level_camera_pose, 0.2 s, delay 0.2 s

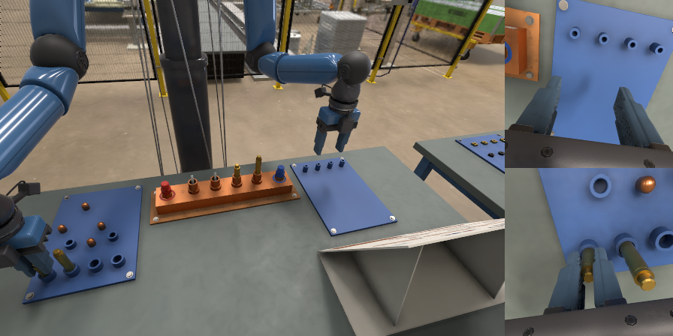R -397 494 250, 0 100 1, 96 0 26, 15. L 242 415 585, 0 100 -1, 96 0 26, 60. Base. Camera 539, 3 65 76, 100 -5 0
R401623313500600501596500526015 L560604396500600499596500526060 B500500500

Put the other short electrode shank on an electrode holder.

R401615314500600500596500526006
